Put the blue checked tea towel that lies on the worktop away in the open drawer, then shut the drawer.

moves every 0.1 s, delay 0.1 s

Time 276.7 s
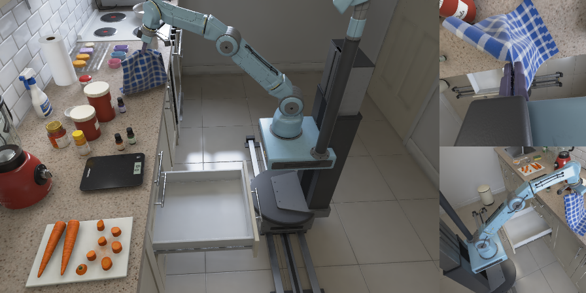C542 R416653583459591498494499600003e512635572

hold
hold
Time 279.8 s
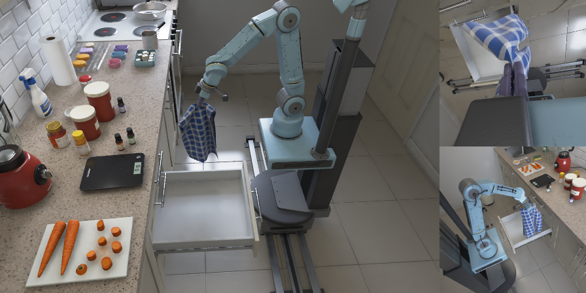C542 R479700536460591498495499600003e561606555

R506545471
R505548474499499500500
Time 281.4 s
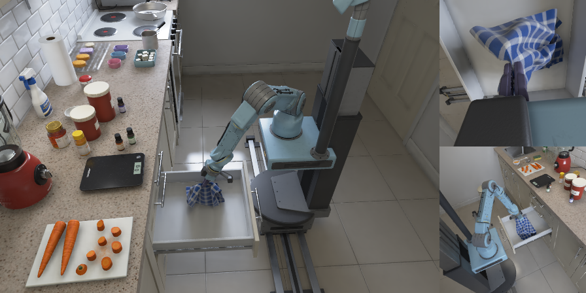C542 R483776488459591498495500600003e539658485

R503537465
R503537465
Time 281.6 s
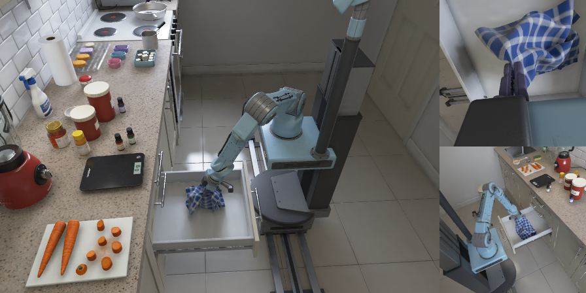C542 R484784480459591498495500600003e540666480

R502536466
R502534469
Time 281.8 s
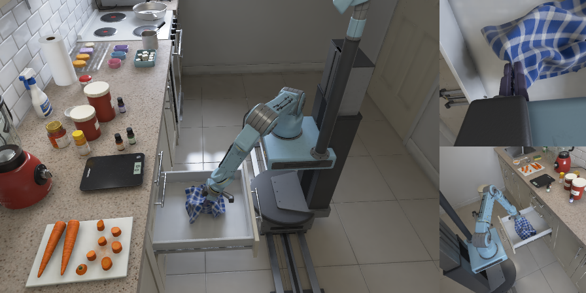C542 R484790474459591498495500600003e541671478

R502530473
R502526476
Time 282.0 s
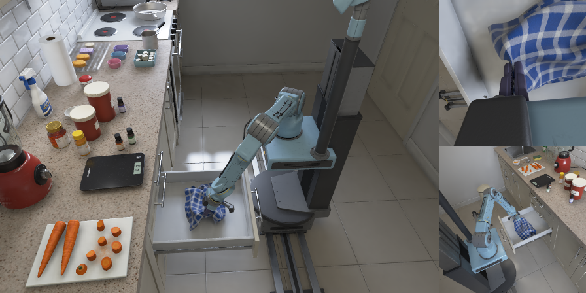C542 R485798467459591498494500600003e542679474

R501524477
R501522480
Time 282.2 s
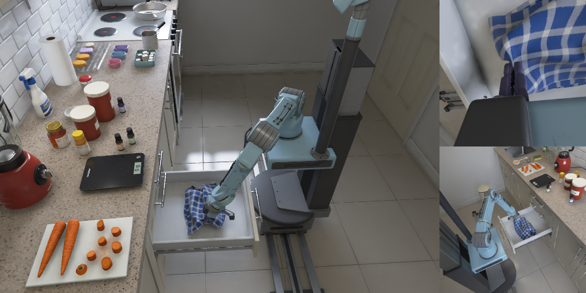C542 R485804462459591498495500600003e542685472

R501518484
R501513488
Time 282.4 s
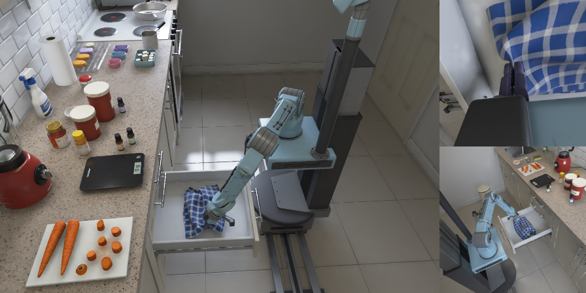C542 R485810456459591498494500600003e543693471

hold
hold
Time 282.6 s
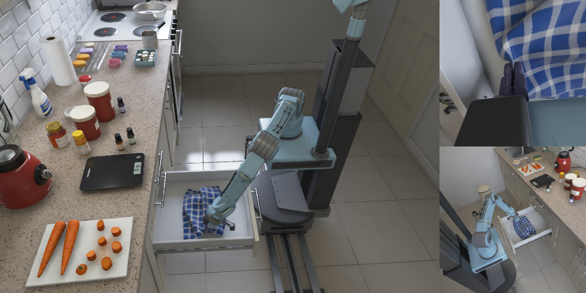C542 R485812454459591498494500600003e543694470

hold
hold
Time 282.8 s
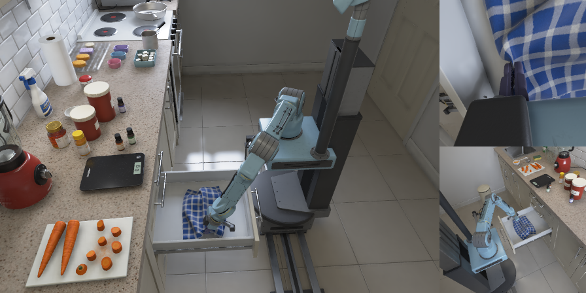C542 R485812454459591498494500600003e543695470

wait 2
R500498500500500500518
R500496500500500500533
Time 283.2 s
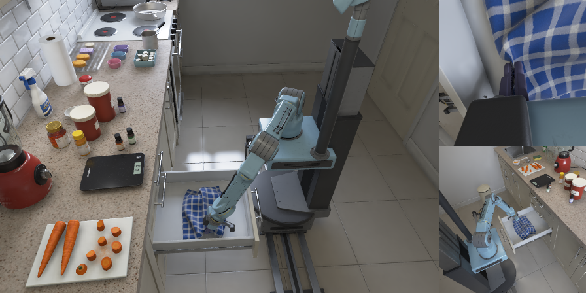C542 R485812454459591498494500600003e543695470

R500494500
R501492500500500500527
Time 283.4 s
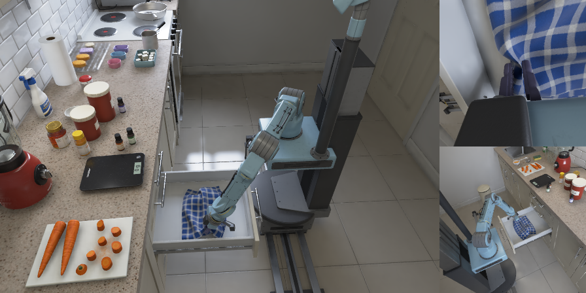C542 R485811454459591498494500600021e543694470

R501487500
R502480500500500500515
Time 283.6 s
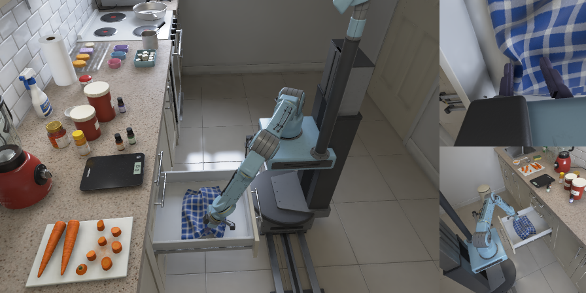C542 R486808454459591498494500600042e544691471

R504467500
R508455500500500500524
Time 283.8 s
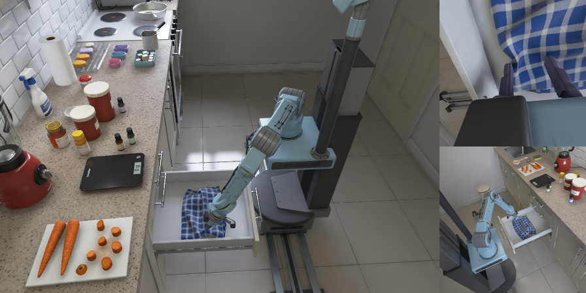C542 R486801454459591498494500600056e545684471

R516450504
R524456509
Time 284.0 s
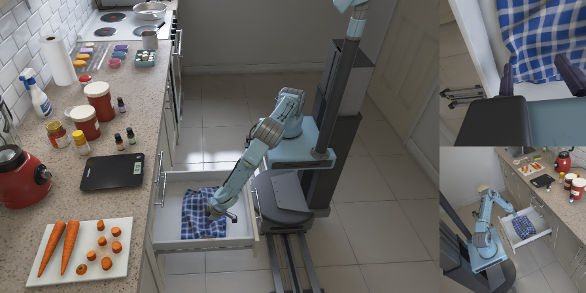C542 R488793454459591497494500600068e546679472

R535468514
R544482518
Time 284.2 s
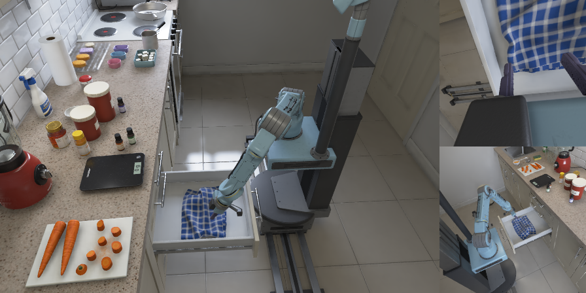C542 R497783458459591497494500600072e555665473

R550493521500500501500
R551498523
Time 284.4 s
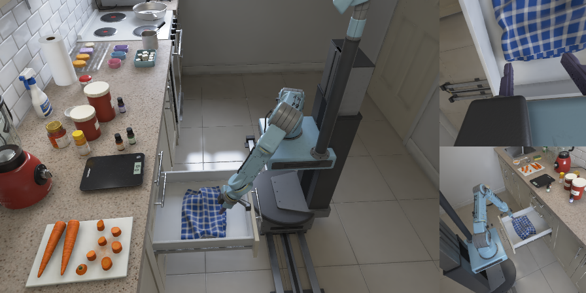C542 R505781461459591497494500600072e559663473

R550500522
R550500522501500501500e550499495
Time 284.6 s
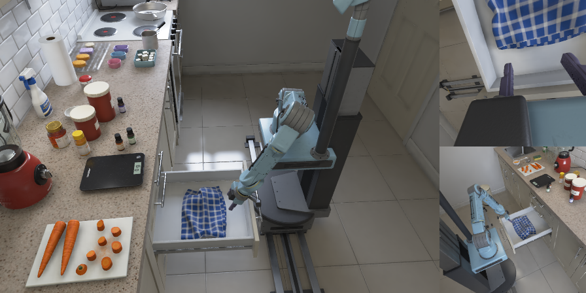C542 R516781466458591497494501600072e569661471

R550500522e553502497
R550501522
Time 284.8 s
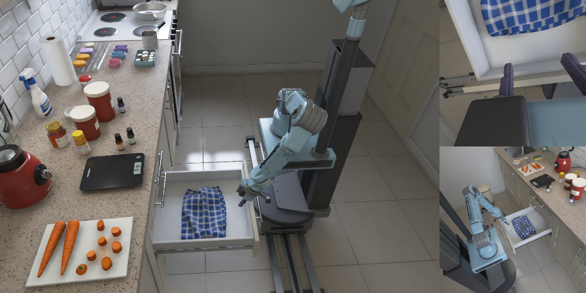C542 R530781472457590498494500600072e586661470

R550503523500501501500
R546509522
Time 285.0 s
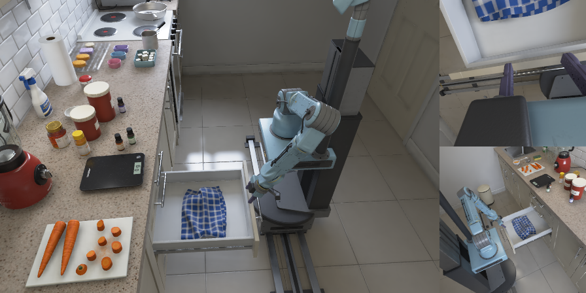C542 R540781477457590498495500600072e597662470

R529525517500500503500
R510538511500500505500
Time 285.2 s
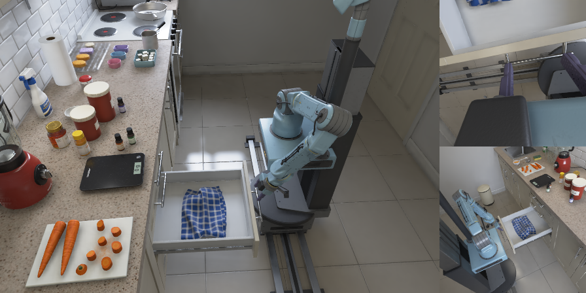C542 R548785481455589498495500600072e605668469

R499535505500500505500
R495523501500500503500
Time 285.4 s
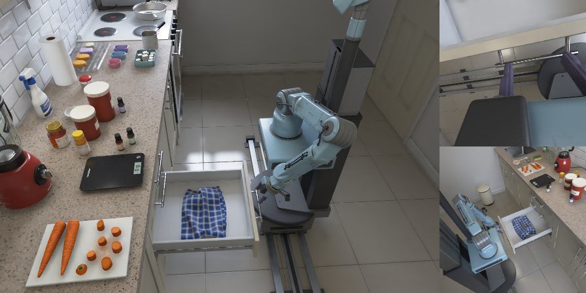C542 R548794482451587498495500600072e609679466

R496511500
hold
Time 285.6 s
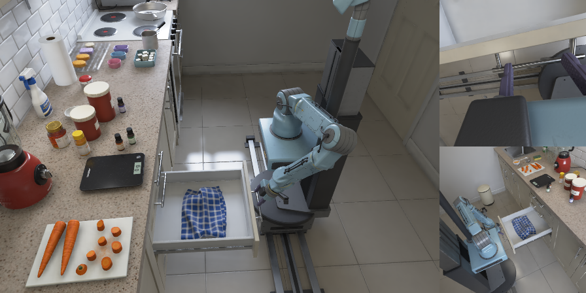C542 R547796482450587498495500600072e609682466

R500500500
hold
R499500500
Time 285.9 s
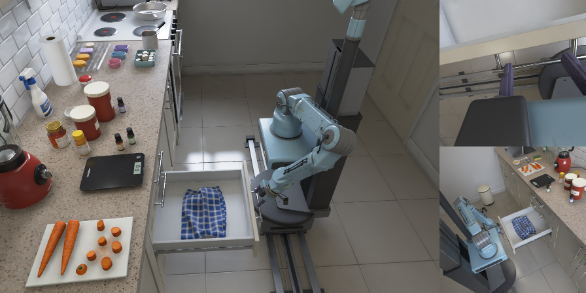C542 R547796482451587498495500600072e609682466

R495501500500500501500
R491501499
